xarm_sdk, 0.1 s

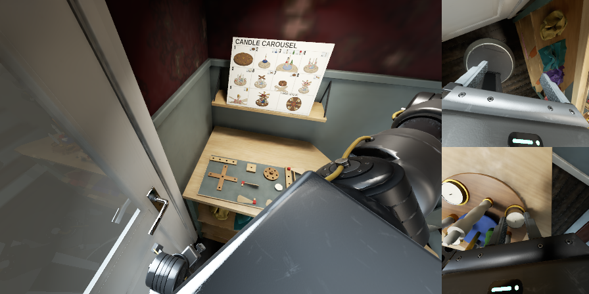R -3 -795 54, 0 0 -100, -27 -96 0, 36. L 253 -19 59, 13 -22 -97, 7 -97 23, 110. Base. Head -38 47. Camera 114 -50 749, 54 -42 -73, -62 -79 0
right.set_servo_cartesian([-2.7, -794.5, 53.9, 179.7, 0.0, -15.9])
right.set_gripper_position(278)
left.set_servo_cartesian([253.3, -18.7, 59.1, 166.6, -6.3, 5.9])
left.set_gripper_position(850)
base.move(0.0, 0.0, 0.0)
head.move(-38.1, 46.6)

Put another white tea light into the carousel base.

right.set_servo_cartesian([-4.1, -793.6, 51.8, 179.7, -0.1, -15.9])
right.set_gripper_position(204)
left.set_servo_cartesian([252.7, -18.6, 59.7, 166.5, -6.4, 5.9])
base.move(-0.1, -0.1, 0.0)
